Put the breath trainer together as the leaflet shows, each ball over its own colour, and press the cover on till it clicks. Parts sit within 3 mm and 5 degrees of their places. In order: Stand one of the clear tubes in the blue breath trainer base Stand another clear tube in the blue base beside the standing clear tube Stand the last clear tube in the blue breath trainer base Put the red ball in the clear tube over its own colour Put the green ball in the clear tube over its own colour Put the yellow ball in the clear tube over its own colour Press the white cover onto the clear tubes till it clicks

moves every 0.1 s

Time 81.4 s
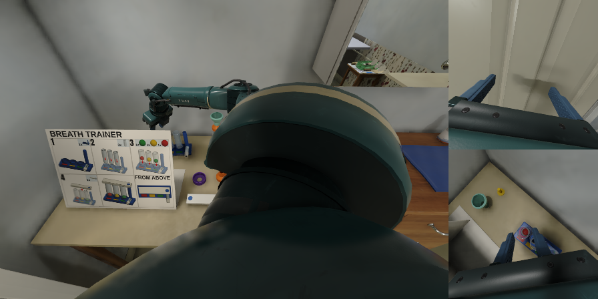C545 R427622398463589526559500581036e514562355 L385506153401507516516500599110e439572116 E435546

R547490489499510500500
R554497488499511499500
R555499488499511499504
R556500489499511499500
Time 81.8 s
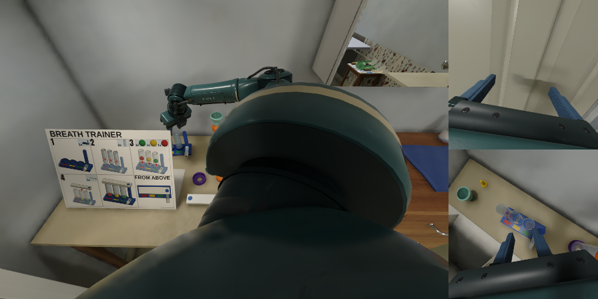C545 R449620394469590531571500571040e534554356 L385506153401507516516500599110e439572116 E435546

R556499490498511500500
R557500489498511500497
R557500489498511499500
R556499490499511499500
